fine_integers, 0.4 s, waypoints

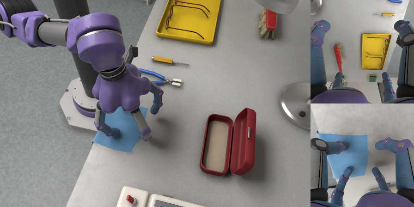R 697 -431 26, 18 6 -98, 88 -45 14, 94, tips 0 -58 178, 58 0 179, 0 56 178, -56 -1 179. L 736 -40 298, 0 0 -100, -42 -91 0, 195, tips 0 110 179, 110 0 179, 0 -110 179, -110 0 179. Camera 952 -717 622, -33 49 -81, 83 55 0
69665,-43120,2595,26205,16226,2914,9428,0,-5772,17829,5776,25,17878,-17,5615,17821,-5649,-58,17850,73592,-3950,29766,-30680,6744,-9,19540,0,10978,17881,10987,-3,17877,0,-10987,17877,-10987,-3,17877

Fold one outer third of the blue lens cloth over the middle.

71527,-42362,2400,26100,16344,3041,9424,0,-5807,17857,5810,25,17877,-17,5628,17814,-5667,42,17886,73606,-3963,29752,-30687,6746,-5,19540,0,10979,17881,10987,-3,17877,0,-10987,17877,-10987,-3,17876
